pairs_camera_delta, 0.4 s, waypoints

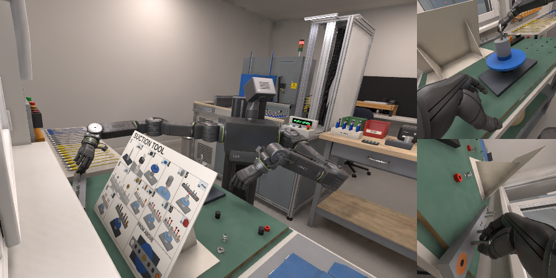R -536 134 899, -40 88 -27, 63 5 -77, 5, tips 13 30 104, 20 48 105, 5 47 104, -8 34 55, -18 33 50. L 119 190 869, -24 78 58, 89 -6 45, 38, tips 13 -5 105, 13 -73 105, 5 -37 62, -9 -34 55, -18 -32 50. Base. Camera 1273, 8 -96 -27

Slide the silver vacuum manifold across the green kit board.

R: position x=+1 y=-1 z=+0 grip=+21 thumb thumb_x=+0 thumb_y=-9 thumb_z=+0 index index_x=+0 index_y=+12 index_z=+0 middle middle_x=+1 middle_y=+12 middle_z=+0 ring ring_x=+0 ring_y=+0 ring_z=+0 little little_x=+0 little_y=+0 little_z=+0 | L: position x=+0 y=+0 z=+0 grip=+1 thumb thumb_x=+0 thumb_y=+0 thumb_z=+0 middle middle_x=+0 middle_y=+0 middle_z=+0 ring ring_x=+0 ring_y=+0 ring_z=+0 little little_x=+0 little_y=+0 little_z=+0 | base forward=+0 left=+0 turn_left=+0.0
